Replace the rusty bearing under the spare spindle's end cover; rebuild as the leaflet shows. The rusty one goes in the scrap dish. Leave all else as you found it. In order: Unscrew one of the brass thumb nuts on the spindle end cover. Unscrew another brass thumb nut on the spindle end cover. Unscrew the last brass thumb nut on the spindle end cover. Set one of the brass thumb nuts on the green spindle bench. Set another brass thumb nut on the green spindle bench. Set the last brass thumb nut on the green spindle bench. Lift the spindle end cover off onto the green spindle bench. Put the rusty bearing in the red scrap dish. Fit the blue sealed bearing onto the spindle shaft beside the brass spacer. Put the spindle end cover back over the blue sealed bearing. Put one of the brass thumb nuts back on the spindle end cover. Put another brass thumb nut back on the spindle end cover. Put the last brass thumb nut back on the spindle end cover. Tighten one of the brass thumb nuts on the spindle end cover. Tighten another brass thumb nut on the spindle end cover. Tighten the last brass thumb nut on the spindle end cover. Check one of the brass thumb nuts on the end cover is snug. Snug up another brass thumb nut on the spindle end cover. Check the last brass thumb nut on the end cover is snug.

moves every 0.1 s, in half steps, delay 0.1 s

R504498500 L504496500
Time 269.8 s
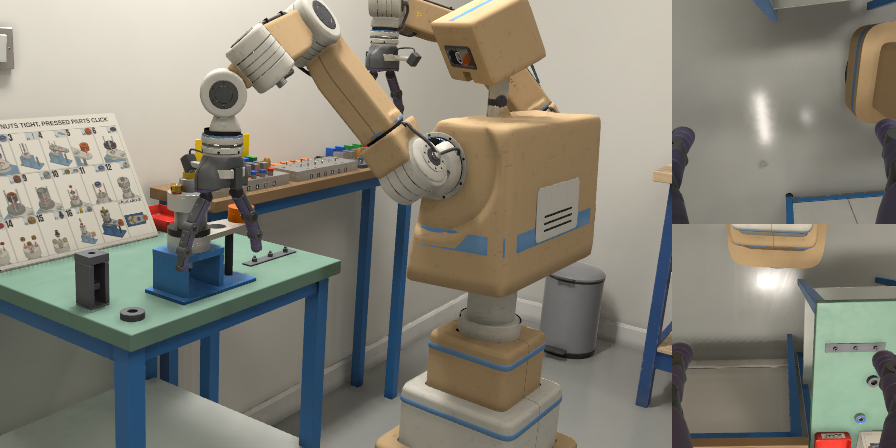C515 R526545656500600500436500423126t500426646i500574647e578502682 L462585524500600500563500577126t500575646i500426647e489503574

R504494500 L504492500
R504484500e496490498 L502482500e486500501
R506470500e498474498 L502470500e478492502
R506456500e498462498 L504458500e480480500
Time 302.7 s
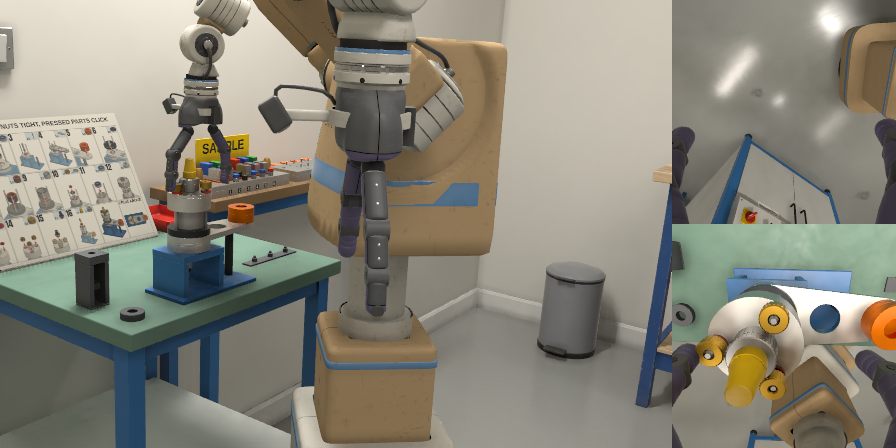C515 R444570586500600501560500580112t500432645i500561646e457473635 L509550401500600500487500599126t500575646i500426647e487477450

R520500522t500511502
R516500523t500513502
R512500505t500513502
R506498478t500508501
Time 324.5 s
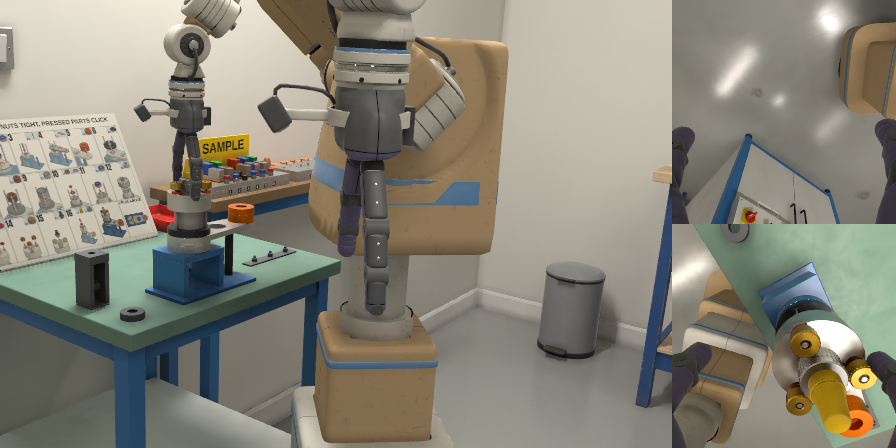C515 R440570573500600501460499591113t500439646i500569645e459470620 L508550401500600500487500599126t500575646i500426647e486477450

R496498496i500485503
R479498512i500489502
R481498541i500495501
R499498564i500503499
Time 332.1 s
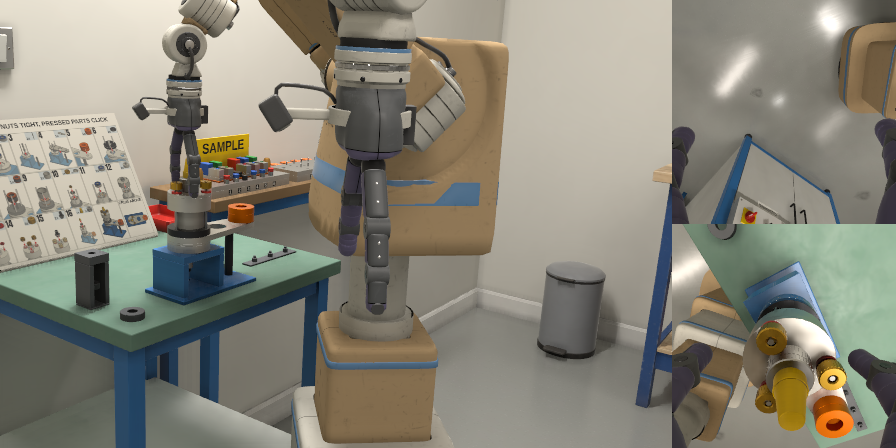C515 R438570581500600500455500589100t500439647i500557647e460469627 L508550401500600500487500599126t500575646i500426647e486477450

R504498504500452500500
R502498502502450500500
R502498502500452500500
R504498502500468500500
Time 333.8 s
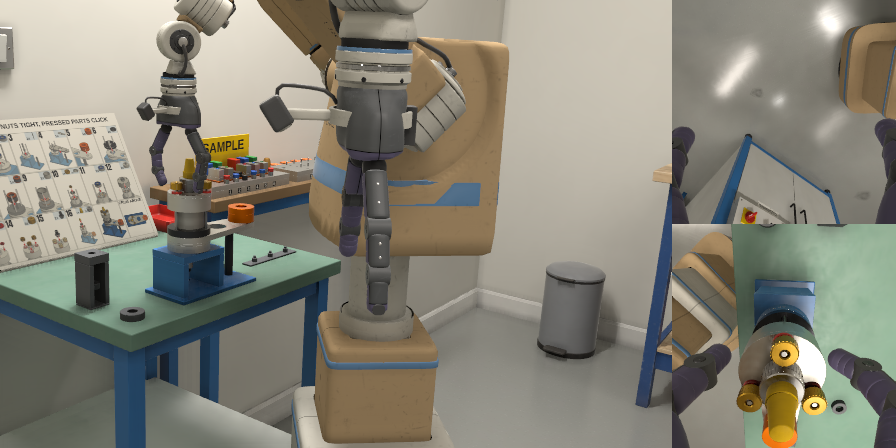C515 R436569577500600501419500559068t500454646i500539647e459470623 L509550401500600500487500599126t500575646i500426647e486477450

Rt500509500i500488500
Rt500511500i500495500
R502498502t500512500i500494500
Rt500512500
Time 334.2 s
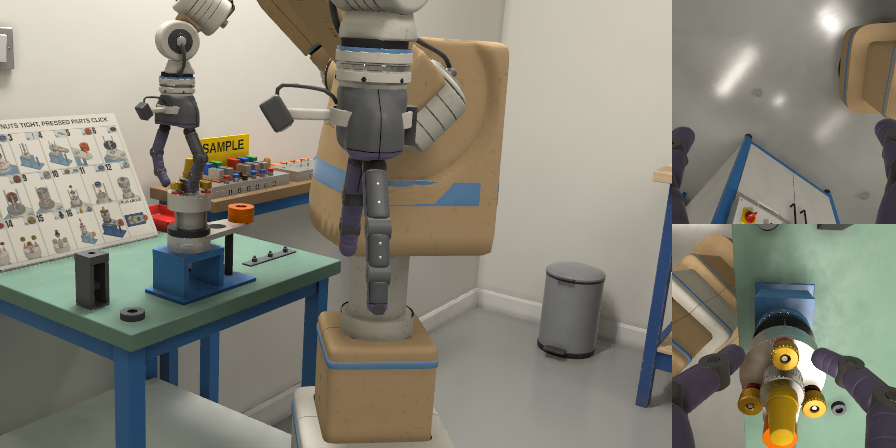C515 R436569576500600500419500559043t500468646i500528647e459471623 L509550401500600500487500599126t500575646i500426647e486477450

Rt500509498i500483495
Rt500504500i500498500
Rt500507498i500489497
Rt500503501i500499502
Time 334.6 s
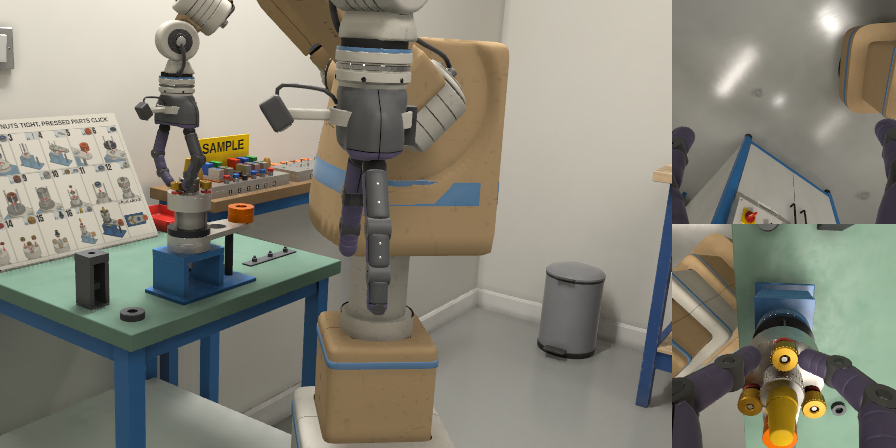C515 R436569576500600500419500559026t500476645i500519645e459471622 L509550401500600500487500599126t500575646i500426647e486477450

Rt500504500
Rt500502501i500503502
Rt500504501
Rt500504500
Rt500505500
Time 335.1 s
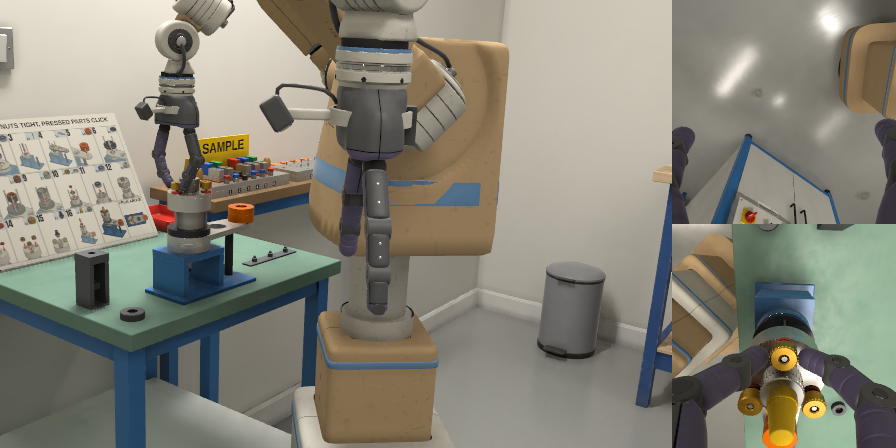C515 R436569576500600500419500559020t500481646i500518647e459471622 L509550401500600500487500599126t500575646i500426647e486477450

Rt500505500i500501500
Rt500505500
Rt500503499i500494498
Rt500506497i500488496
Rt500509495i500483494
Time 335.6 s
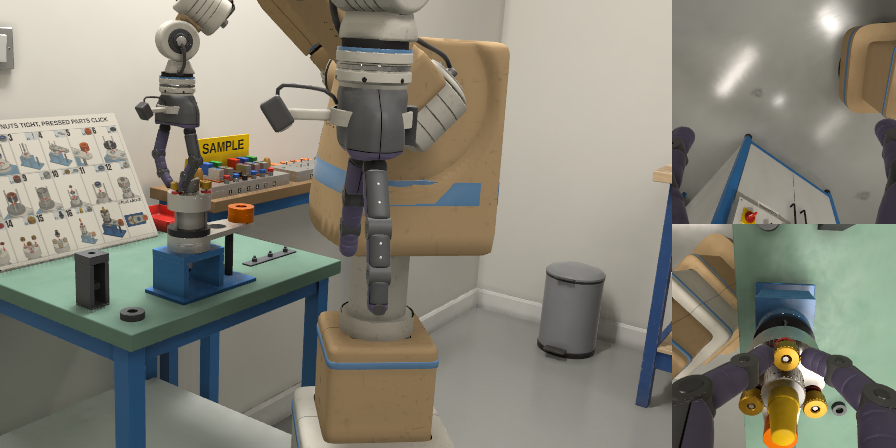C515 R436569576500600500419500559016t500485646i500518646e459471622 L509550401500600500487500599126t500575646i500426647e486477450

Rt500510495
Rt500511496
Rt500511496
hold
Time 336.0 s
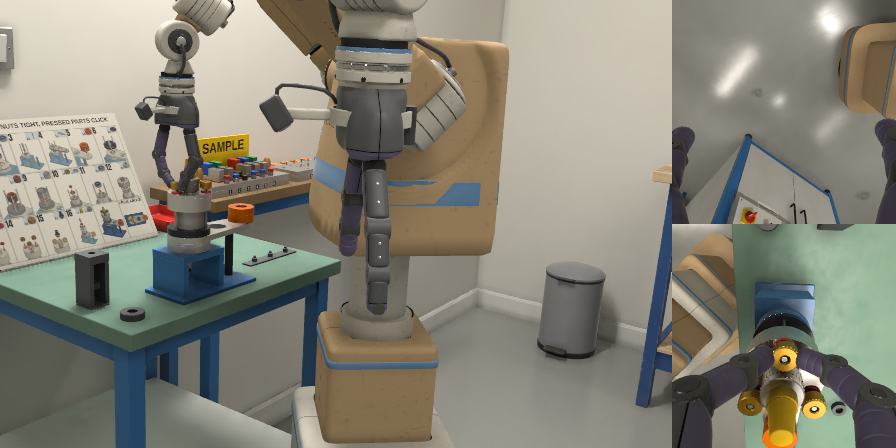C515 R436569576500600500419500559013t500486646i500516646e459471622 L509550401500600500487500599126t500575646i500426647e486477450

hold
R502498502500484500500
R502496502500470500500
R502496502500472500500
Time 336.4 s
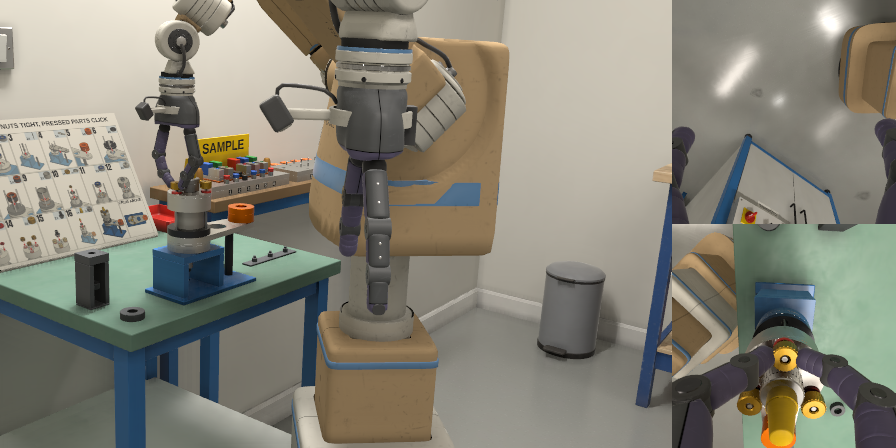C515 R436569576500600500417500556013t500486646i500516646e459471622 L509550401500600500487500599126t500575646i500426647e486477450

R502496502500480500500
R502494502500490500500
hold
R502496504
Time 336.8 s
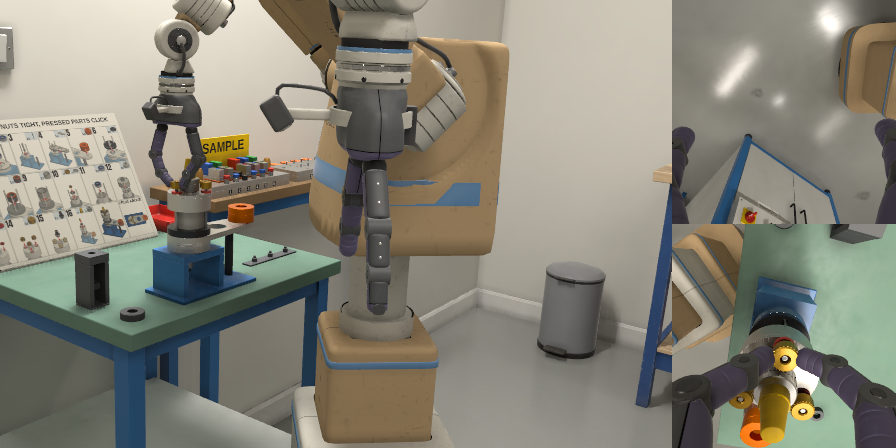C515 R436568576500600501409500542013t500486646i500516646e460470622 L509550401500600500487500599126t500575646i500426647e486477450

R502494504
R502488502
R502482502
R502474504
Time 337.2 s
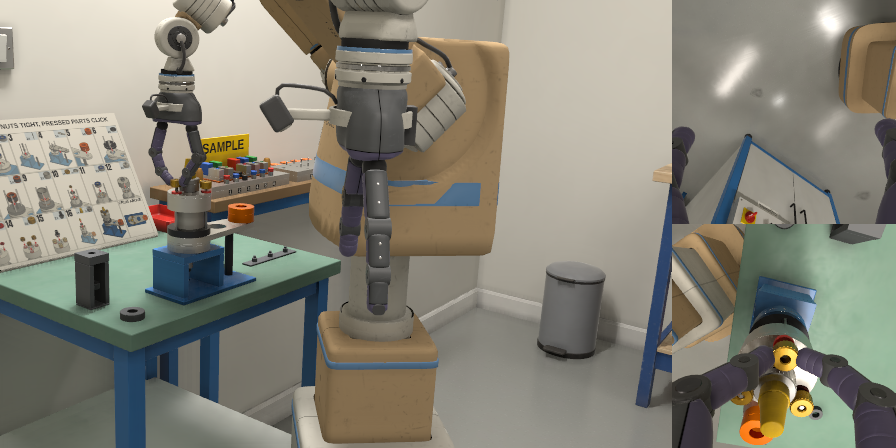C515 R436567576500600501409500542013t500486646i500516646e461469622 L509550401500600500487500599126t500575646i500426647e486477450

R504470504
R504478502
hold
hold
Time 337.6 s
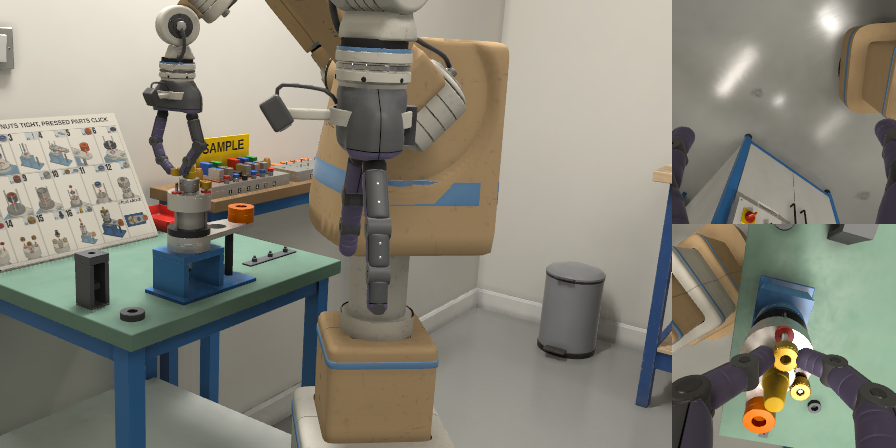C515 R436562576500600500409500542013t500486646i500516646e463467623 L509550401500600500487500599126t500575646i500426647e486477450

R502498502
R500494504
R498476506498510500500
R489464509498522500500
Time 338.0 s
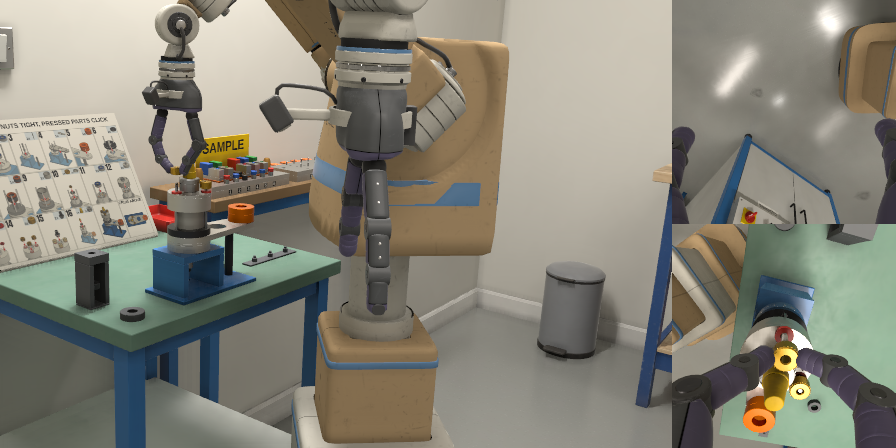C515 R436562576500600501409500542013t500486646i500516646e463467623 L509550401500600500487500599126t500575646i500426647e486477450

R475482516500532502500
R458510523500536500500e472524502
R446538528500540500500e454542502
R439554529500540500500e445556506
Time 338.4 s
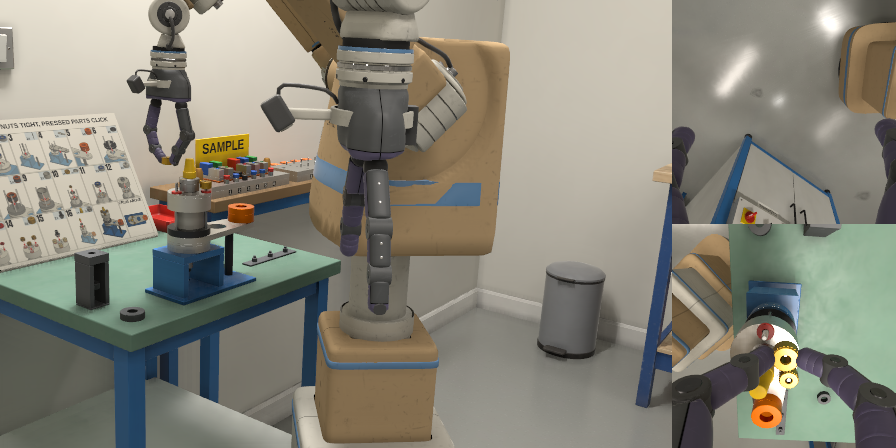C515 R430559579500600500420500560013t500486646i500516646e461468625 L509550401500600500487500599126t500575646i500426647e486477450

R439564535500540502500e445562508
R441568539500540502500e447568512
R446570546502540502500e448574518
R452570550502538502500e456572523
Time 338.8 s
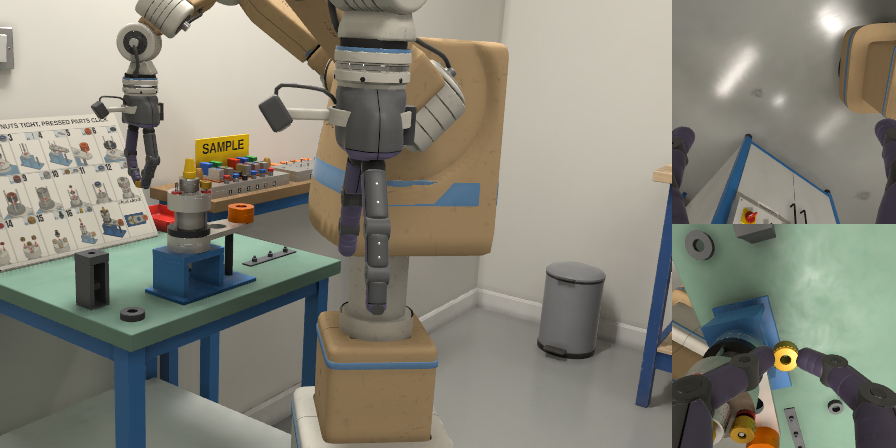C515 R417573586500600500441500581013t500486646i500516646e450481628 L508550401500600500487500599126t500575646i500426647e486477450

R457570557500540502500e466566527
R465570559500540502500e473566534
R473570564500538502500e479562538
R476570568500538502500e483566543
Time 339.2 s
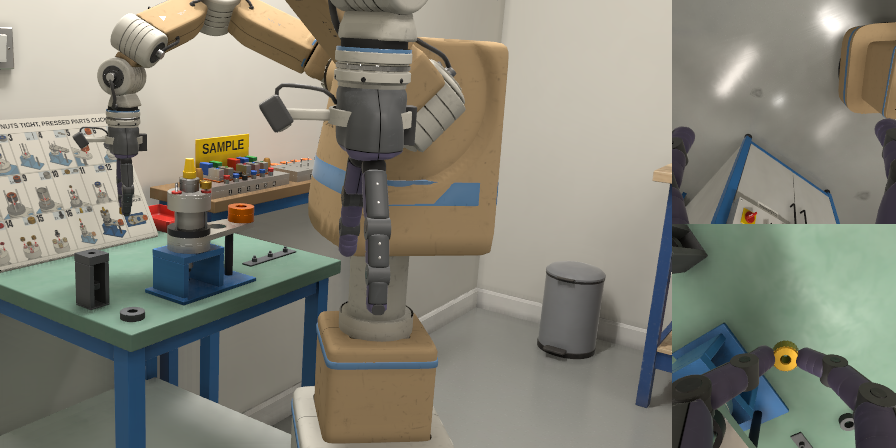C515 R406590598501600500470500595013t500486646i500516646e442498636 L509550401500600500487500599126t500575646i500426647e487477450

R480570571500540502500e487568543
R482572569500540502500
R487572559500538502500
R490572545500532502500
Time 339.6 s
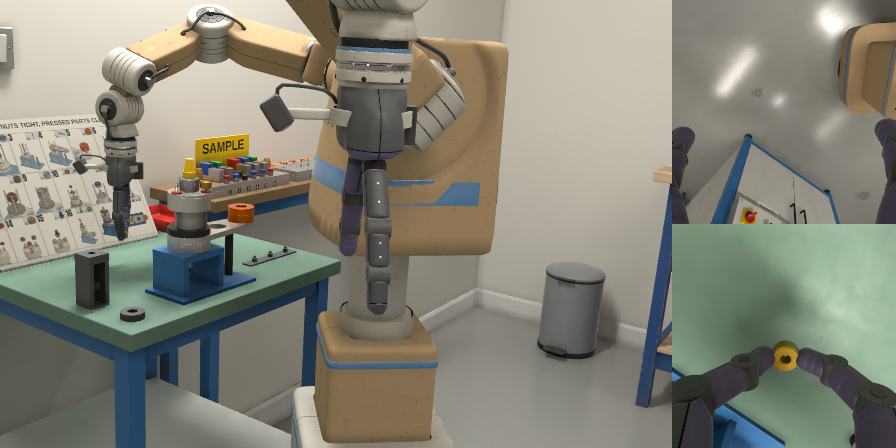C515 R402603611501600500495500600013t500486646i500516646e440508643 L509550401500600500487500599126t500575646i500426647e487477450

R496560526500520500500
R499542510
R502522502
R502506500500500502500
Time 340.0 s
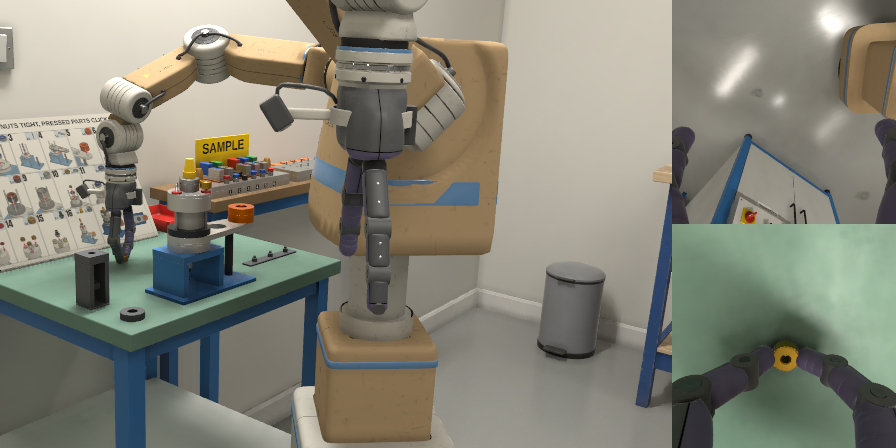C515 R400616617501600500511500599013t500486646i500516646e439517645 L509550401500600500487500599126t500575646i500426647e487477450

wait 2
Rt500507497i500488496
Rt500502499i500496499
R502498502t500499500i500501500
Rt500497500i500503500
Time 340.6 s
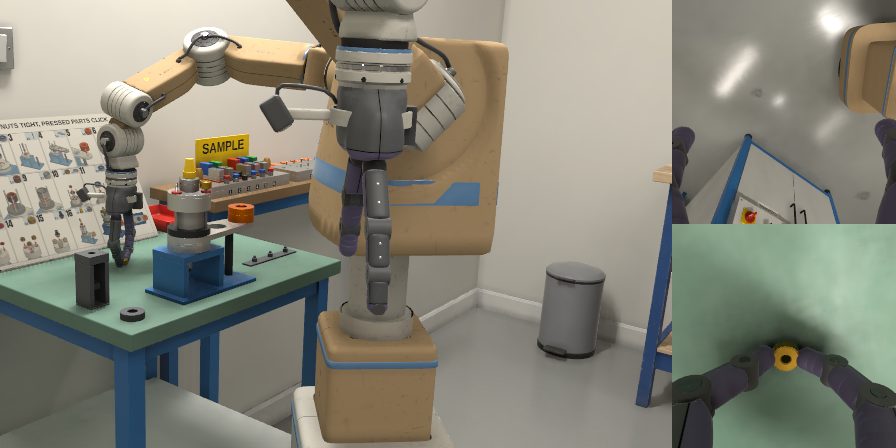C515 R400617617500600500511500599015t500485646i500517646e439518645 L509550401500600500487500599126t500575646i500426647e487477450

Rt500495500i500505500
Rt500490500i500509500
Rt500490500i500509500
Rt500491500i500509500
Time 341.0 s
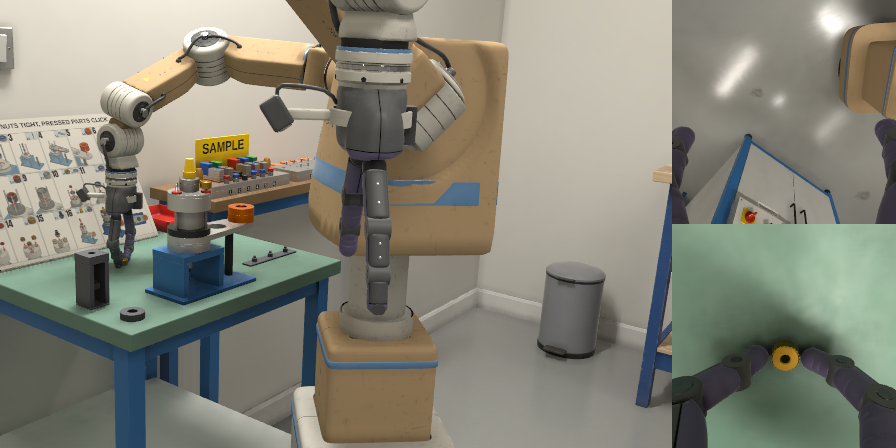C515 R400617617500600500511500599030t500476646i500523646e439518645 L509550401500600500487500599126t500575646i500426647e487477450

R504492502t500497500i500507500
R510468497500508500500t500501500
R519440489500518500500i500498500
R534424477500528500500t500502500i500495500
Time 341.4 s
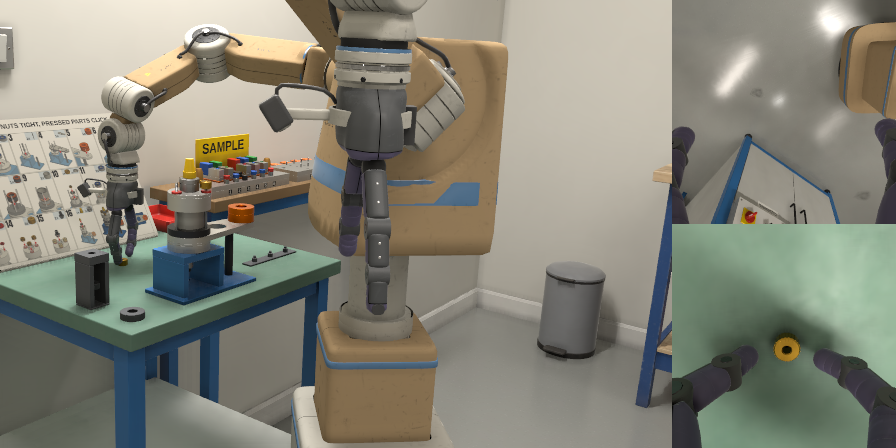C515 R402611616500600500517500599038t500474646i500529646e440514647 L508550401500600500487500599126t500575646i500426647e487477450

R547420468500534500500
R553420464500538498500
R553422464500538498500
R553420462500538498500e513442489
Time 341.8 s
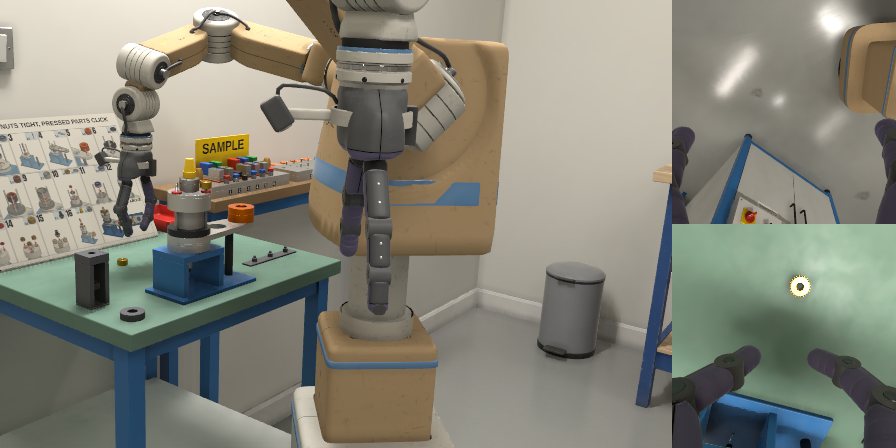C515 R410597609499600500538500592033t500475646i500525646e442508649 L509550401500600500487500599126t500575646i500426647e487477450

R553420462500538498500e518430481
R555420462500538498500e522426478
R555424462500538498500e524432476
R555424462500538498500e524440478
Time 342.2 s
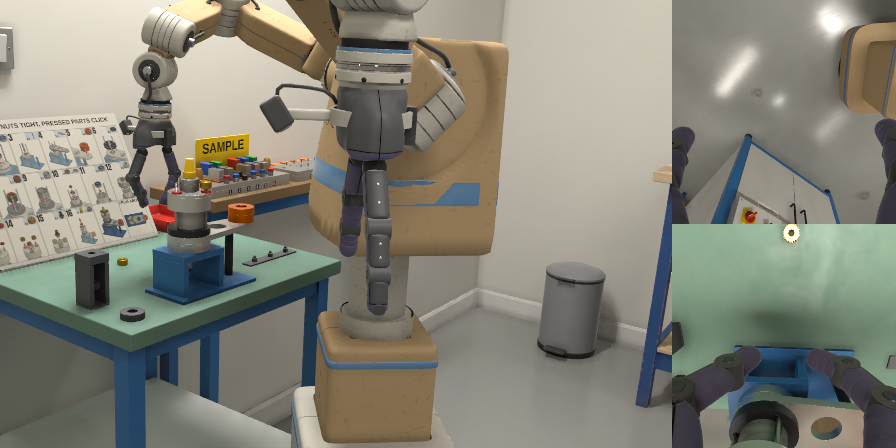C515 R421581601499600500562500579032t500475646i500524646e445494647 L509550401500600500487500599126t500575646i500426647e487477450

R553428464498538496500e526446478
R549436468498538496500e526450478
R547446468500538498500e520462478
R540468473500538498500e510480481
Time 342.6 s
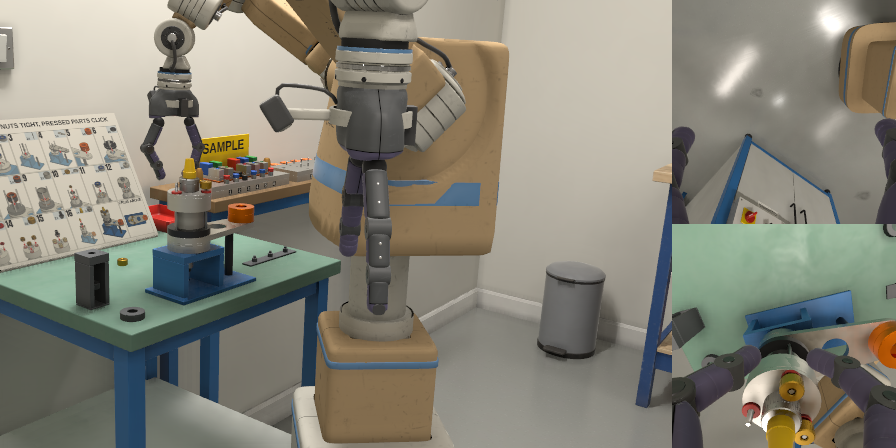C515 R431567594500600500581500558032t500475646i500524646e451482643 L509550401500600500487500599126t500575646i500426647e486477450

R532492478500534498500
R517516489498522498500
R508530499
R502520502
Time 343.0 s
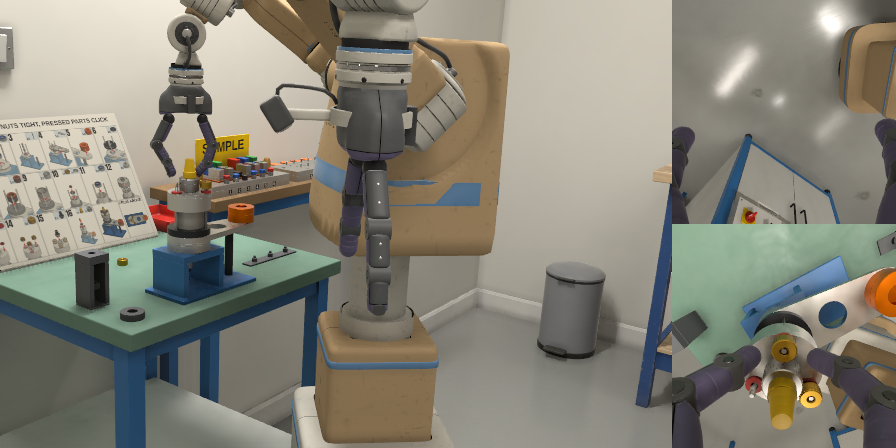C515 R436568590500600500591500540032t500475646i500524646e451481640 L509550401500600500487500599126t500575646i500426647e486477450

R502506502500500500500
hold
hold
Rt500504500i500496500
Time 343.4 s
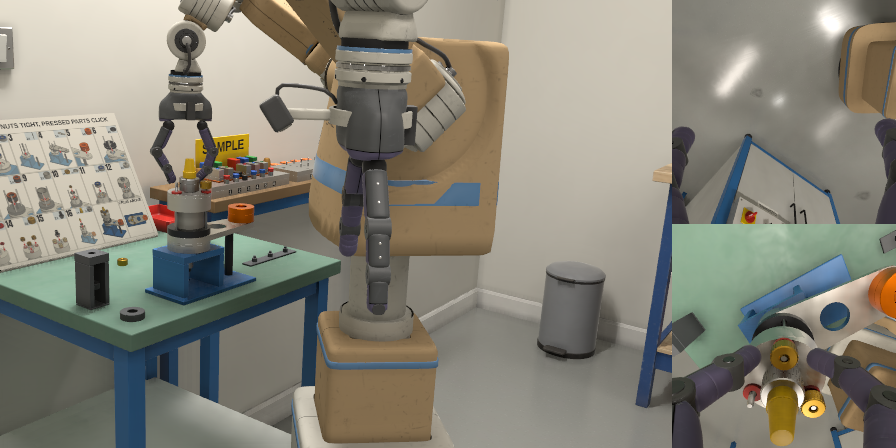C515 R436569589500600500591500540032t500475646i500524646e451482640 L509550401500600500487500599126t500575646i500426647e487477450

hold
Rt500504500
Rt500504500i500496500
Rt500504500
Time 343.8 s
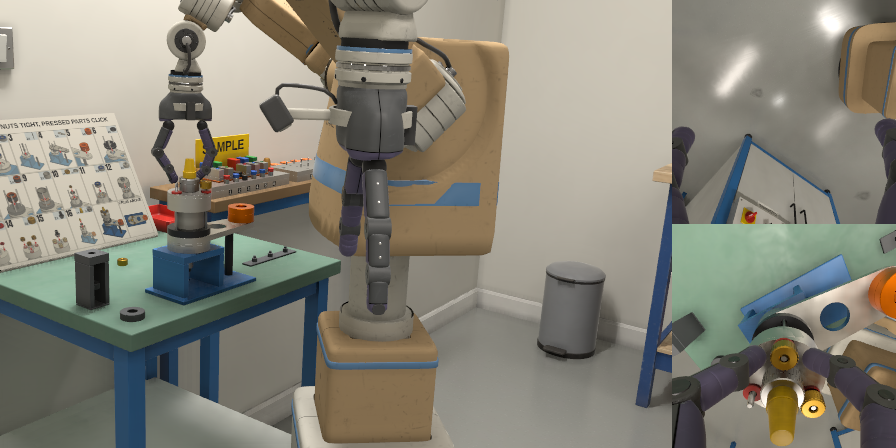C515 R436569590500600500591500540025t500479646i500521646e451482640 L509550401500600500487500599126t500575646i500426647e486477450

Rt500504500i500496500
Rt500504500i500496500
Rt500504500
Rt500499500i500496500
Rt500502499i500497499
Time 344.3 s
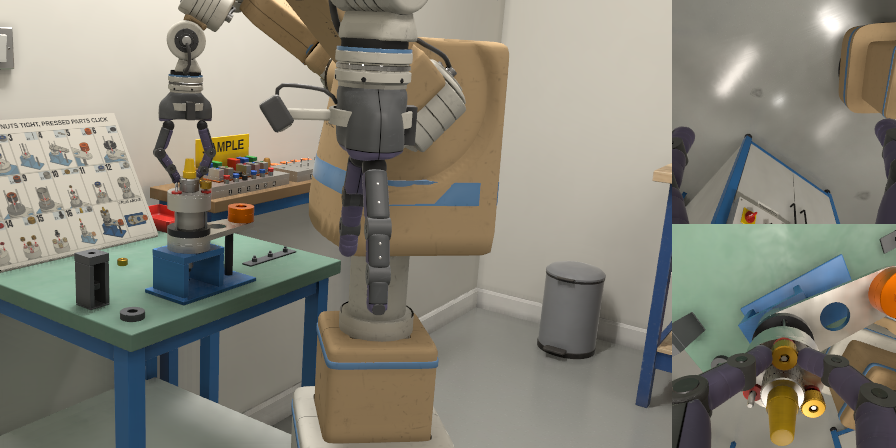C515 R436569589500600500591500540016t500484646i500517646e451482640 L509550401500600500487500599126t500575646i500426647e487477450

Rt500506498i500491497
Rt500511496i500487495
Ri500486494
Rt500511496i500485494
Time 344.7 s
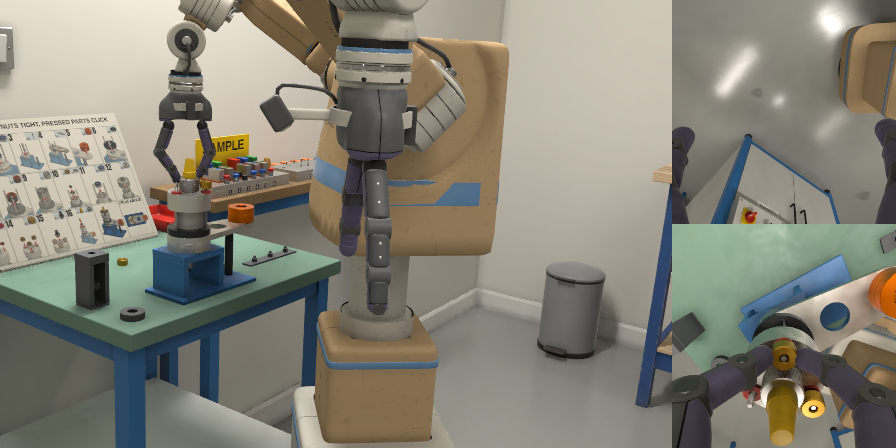C515 R436569590500600500591500540014t500485646i500515646e451482640 L509550401500600500487500599126t500575646i500426647e486477450

hold
hold
R502498502500484500500
R502498502500470500500
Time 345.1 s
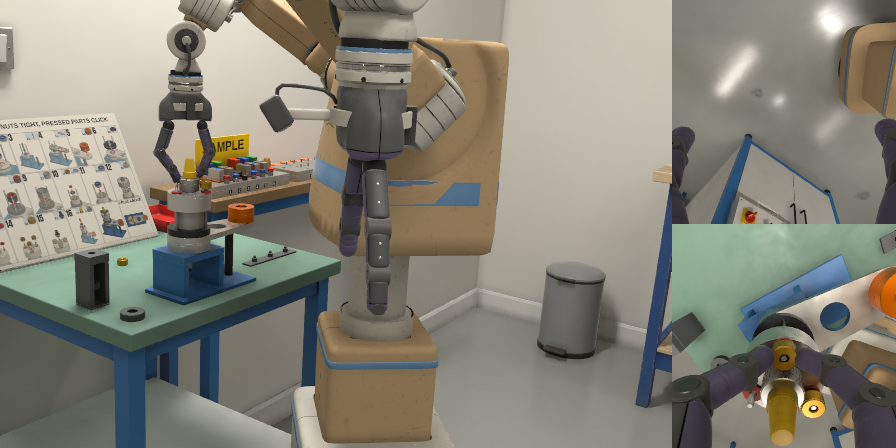C515 R436569589500600500591500542013t500485646i500515646e451482640 L509550401500600500487500599126t500575646i500426647e487477450

R502496502500472500500
R502494502500480500500
R502494502500490500500
hold
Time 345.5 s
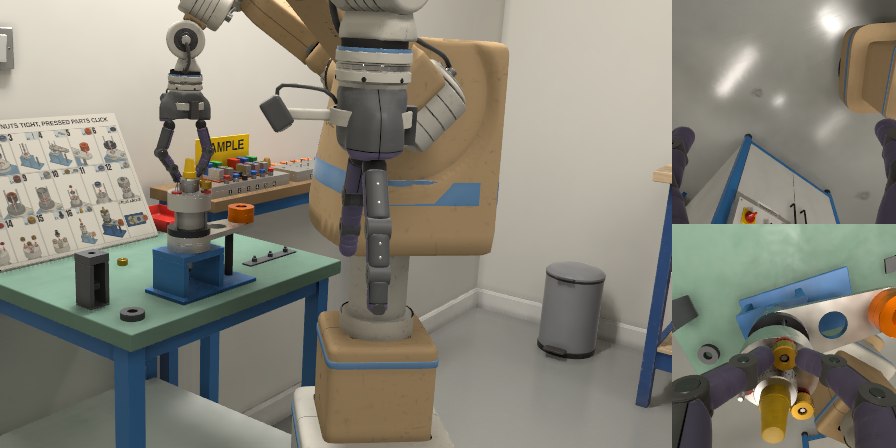C515 R436568589501600501582499558013t500485646i500515646e451481640 L509550401500600500487500599126t500575646i500426647e486477450

R502496504
R504494504
R504488502
R502482502
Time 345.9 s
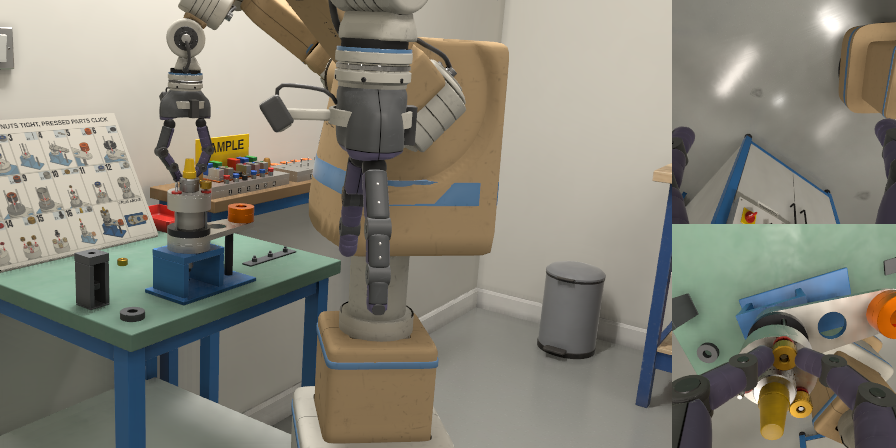C515 R436568590501600500582499558013t500485646i500515646e451481640 L509550401500600500487500599126t500575646i500426647e486477450

R502474502
R502470502
R502478502
R504490502
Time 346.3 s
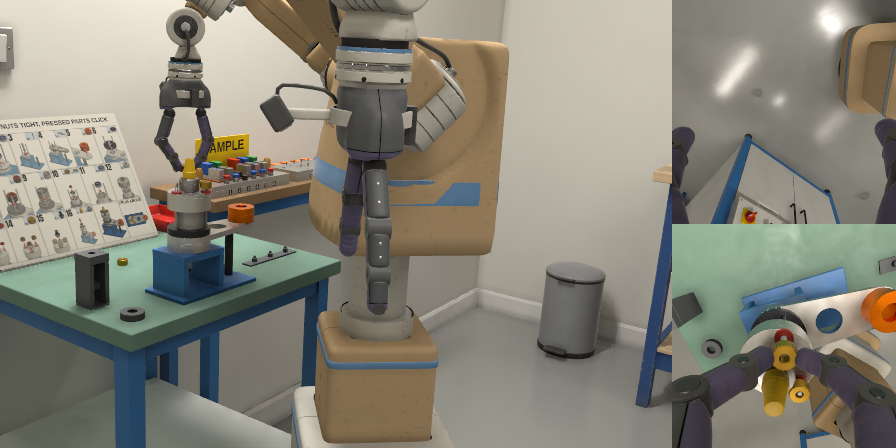C515 R436563589501600500582499558013t500485646i500515646e453479640 L509550401500600500487500599126t500575646i500426647e486477450

hold
hold
R483494509500510500500
R463494517500522500500
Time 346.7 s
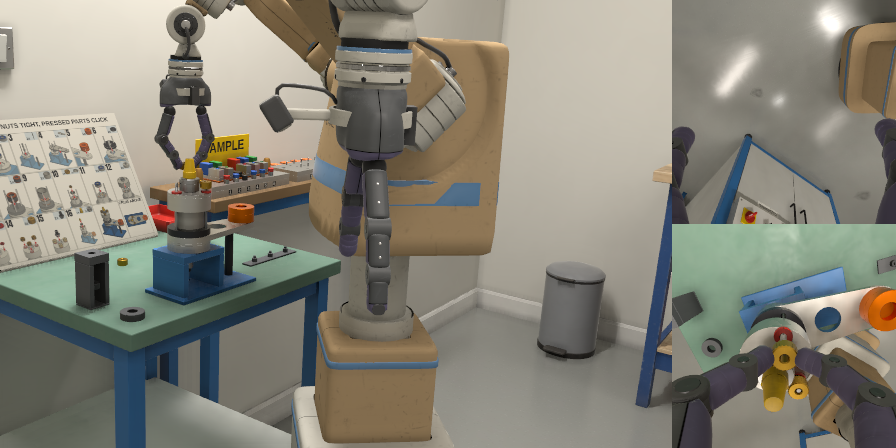C515 R436562590501600500582499557013t500485646i500515646e453478640 L509550401500600500487500599126t500575646i500426647e486477450

R444504526500534500500
R433518531500538502500
R429528530500538502500
R427532530500540502500
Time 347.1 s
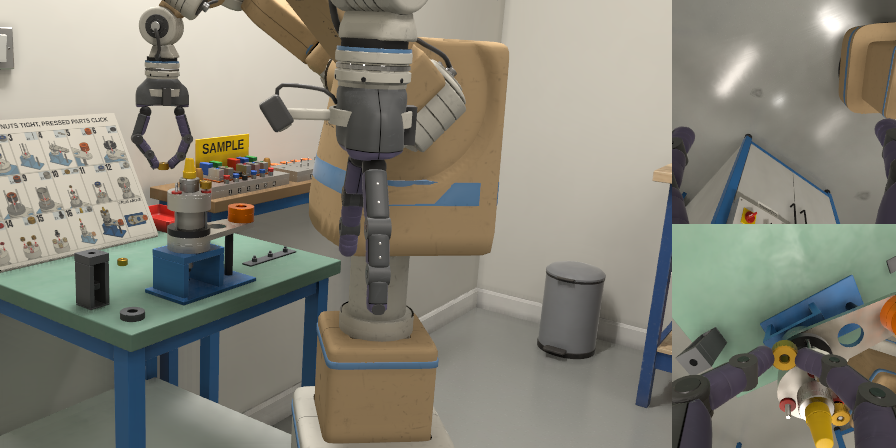C515 R423564595501600500593499536013t500485646i500515646e451481641 L509550401500600500487500599126t500575646i500426647e486477450

R440536525500540502500
R450542522500540502500
R458550519500540502500e479534488
R467556515500538502500
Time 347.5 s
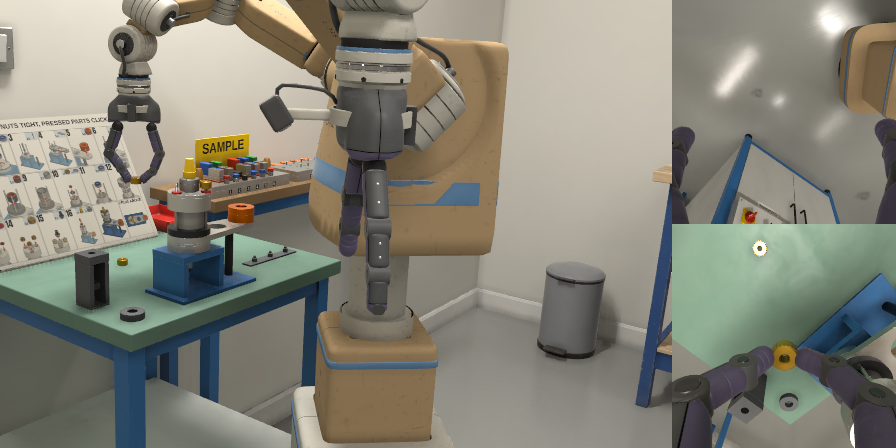C515 R411573599501600500600499507013t500485646i500515646e447488639 L509550401500600500487500599126t500575646i500426647e487477450

R475562512500538502500
R481570511500540502500
R487574507500540502500
R492576505500540502500
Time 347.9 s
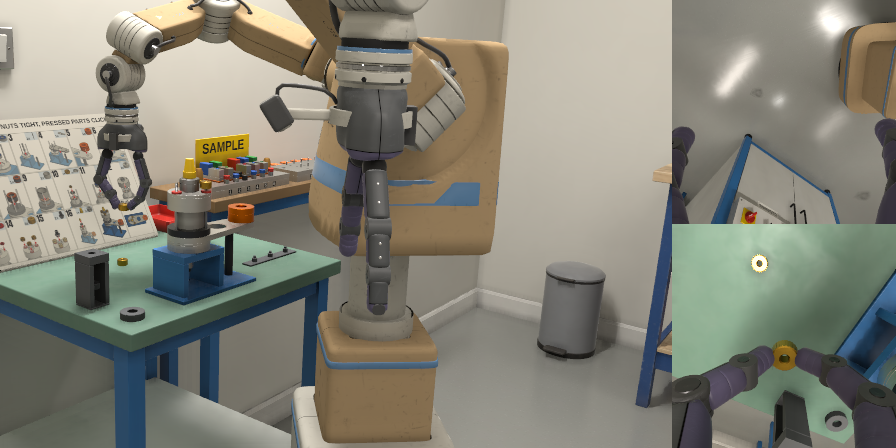C515 R405587602501600500598499479013t500485646i500515646e442497638 L509550401500600500487500599126t500575646i500426647e487477450

R494578504500538502500
R498582504500538502500
R500582504500538502500
R502576502500534502500
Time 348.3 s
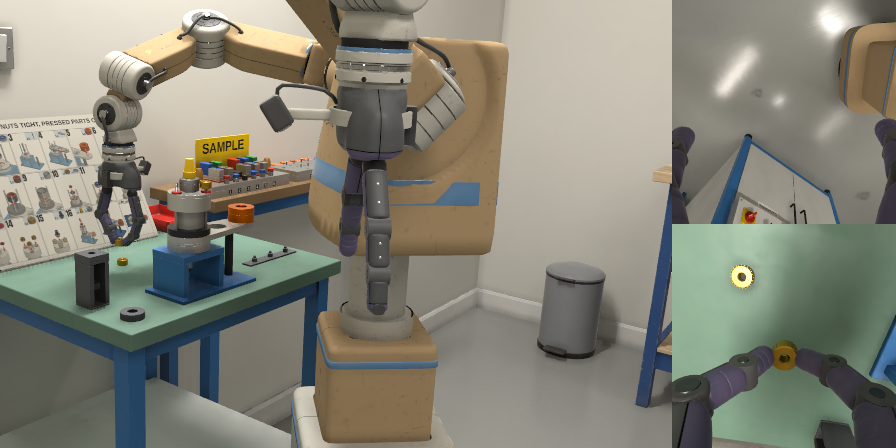C515 R404605602501600500588499452013t500485646i500515646e439509637 L509550401500600500487500599126t500575646i500426647e487477450

R502562502500520500500
R502542502
R502520504500502502500
hold
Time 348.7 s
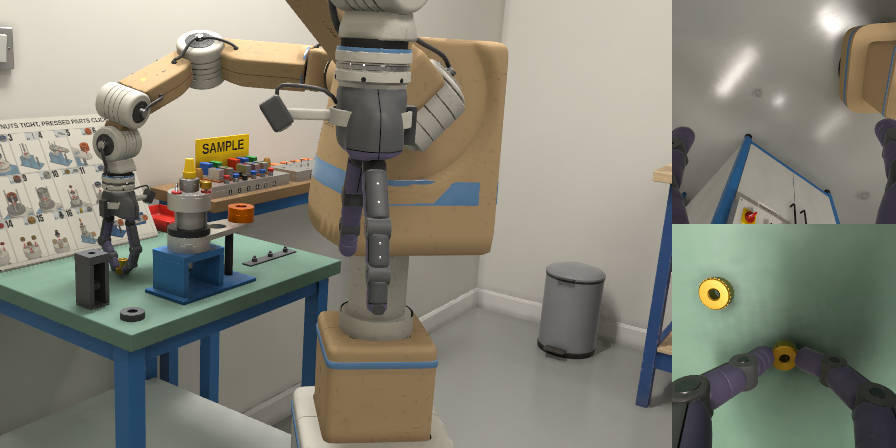C515 R404617602501600500581500441013t500485646i500515646e437520635 L509550401500600500487500599126t500575646i500426647e487477450

R502498502
hold
Rt500508497i500489496
Rt500503499i500496499
Rt500499500i500501500
Rt500497500i500503500
Rt500495500i500505500
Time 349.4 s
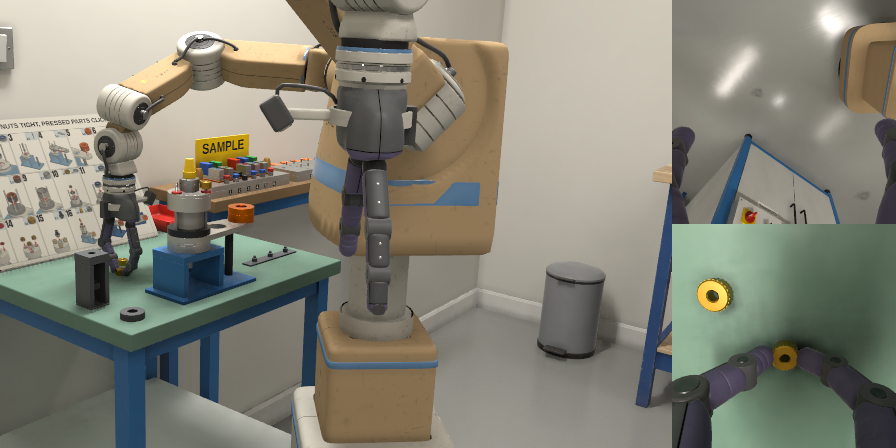C515 R404617602500600500581500441017t500484646i500517646e437520636 L509550401500600500487500599126t500575646i500426647e487477450

Rt500491500i500508500
Rt500490500i500506500
R504498502t500491500
R504492502t500496500i500503501
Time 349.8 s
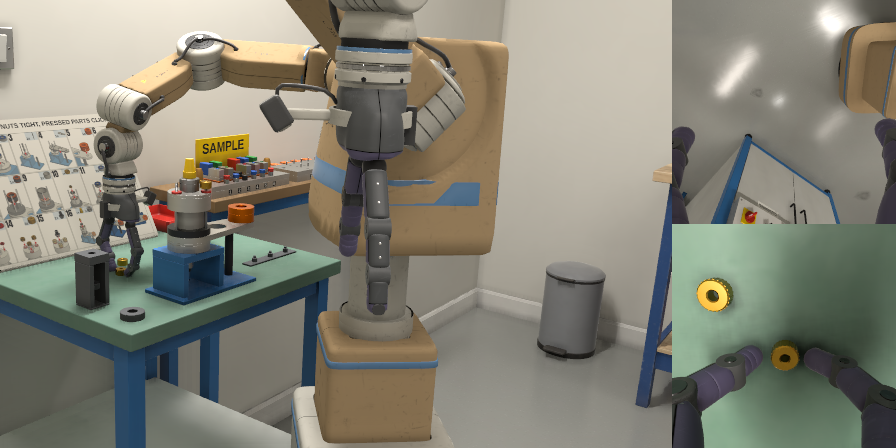C515 R404617602500600500581500441033t500474646i500523646e437520636 L509550401500600500487500599126t500575646i500426647e487477450

R504466502498506500500t500501500i500500501
R504434500498512500500t500507499i500493498
R508410495500520500500t500511498i500486496e506446500
R515398487500526500500t500501500i500501500e508438495
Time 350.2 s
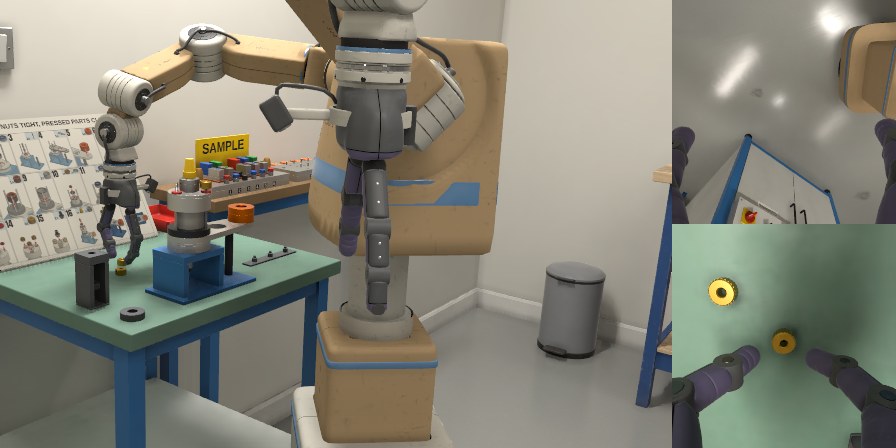C515 R404608602500600499577500436028t500476645i500521646e438516638 L509550401500600500487500599126t500575646i500426647e487477450

R524400476500528498500e513432489
R531402466500528498500e514434477
R538408455500528498500t500498501e519430469
R544416449500528498500e521432464
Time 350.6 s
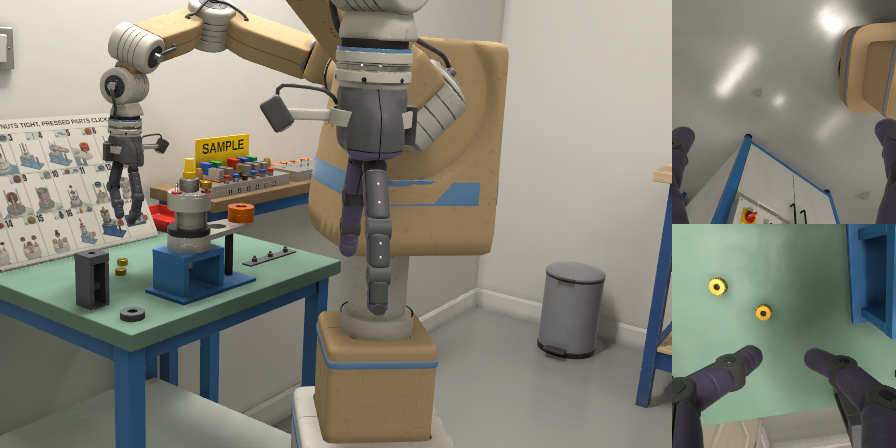C515 R409587596500600499562500422030t500476646i500523646e440502637 L509550401500600500487500599126t500575646i500426647e487477450

R550418452500528498500e527434466
R556418456500528498500e532434471
R563420463500528498500e534440481
R571418470500530498500e539436487
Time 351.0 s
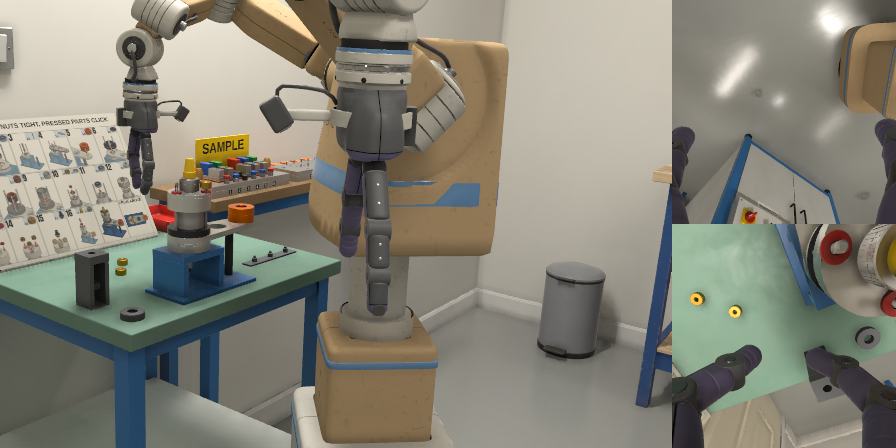C515 R419570585499600500545500411031t500476646i500524646e446487631 L509550401500600500487500599126t500575646i500426647e487477450

R574422484498528498500e542442499
R575422494498528498500e550442508
R578434500500532498500e543454513
R578450504500534498500e531470515
